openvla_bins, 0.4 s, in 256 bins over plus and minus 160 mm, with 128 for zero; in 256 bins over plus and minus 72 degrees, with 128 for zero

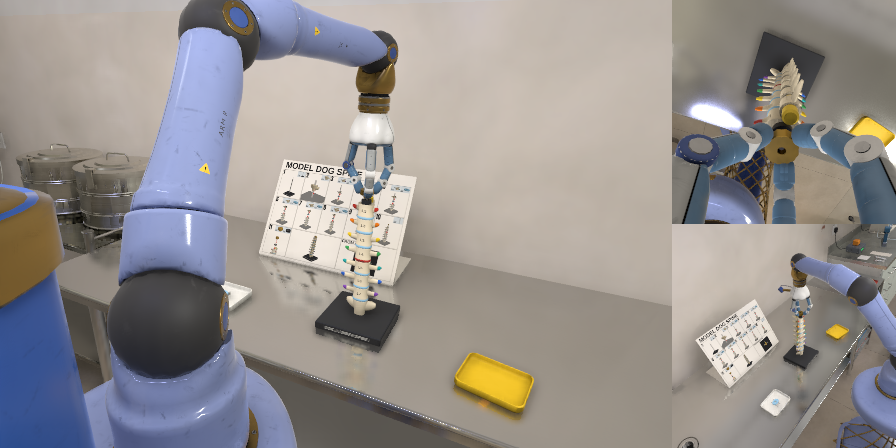R 65 -72 820, -4 94 35, 83 22 -50, 22, tips 0 -19 147, 15 7 146, -19 11 146. Base. Camera 525, 4 -94 -35

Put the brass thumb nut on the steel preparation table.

128 128 128 131 65 105 12 128 128 128 128 128 128 128 128 128 128 128 128
